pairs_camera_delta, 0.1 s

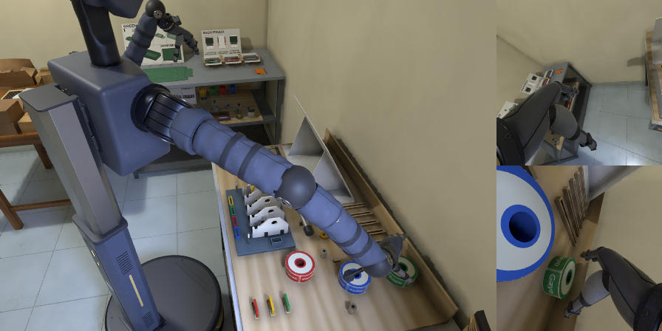R 461 292 950, 75 55 38, 6 -62 78, 96, tips 11 -14 122, 22 111 122, 4 115 125, -14 120 117, -31 111 98. L -264 -470 1356, 1 79 62, -67 46 -58, 96, tips 15 12 123, 21 -106 124, 4 -106 125, -13 -107 122, -28 -104 102. Base. Camera 891, -1 -79 -62

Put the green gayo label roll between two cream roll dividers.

R: position x=+1 y=+13 z=+10 rotation rx=-0.3 ry=+0.2 rz=+0.2 thumb thumb_x=+0 thumb_y=+0 thumb_z=+0 index index_x=+1 index_y=+2 index_z=-1 middle middle_x=+0 middle_y=+0 middle_z=+0 ring ring_x=+0 ring_y=+0 ring_z=+0 little little_x=-1 little_y=+0 little_z=+0 | L: position x=+0 y=+0 z=+0 | base forward=+0 left=+0 turn_left=+0.0
